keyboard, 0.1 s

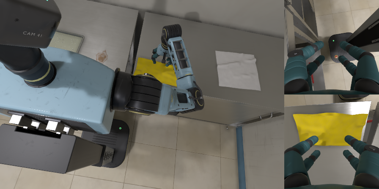R 181 770 494, 0 100 -1, -98 0 20, 53, tips 18 -35 131, 19 35 131, -19 35 131, -19 -35 131. L -247 861 323, 55 82 -18, -32 1 -95, 31, tips 19 24 131, 19 -24 131, -19 -24 131, -19 24 131. Camera 1822, 9 93 35, 100 -9 0

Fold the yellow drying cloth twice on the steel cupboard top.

R> a1 f3 L> f3
